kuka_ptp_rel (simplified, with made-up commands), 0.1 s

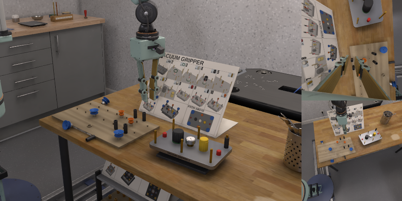R joints -38 52 104 -1 23 54, 650 474 142, 2 1 -100, -26 -96 -1, 26. Torso joints 252. Base. Camera 1532 -524 650, -61 70 -37, 75 66 0

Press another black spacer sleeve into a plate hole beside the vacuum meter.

PTP_REL {A1 -0.35, A2 0.71, A3 0.51, A4 0.07, A5 -1.19, A6 0.28}
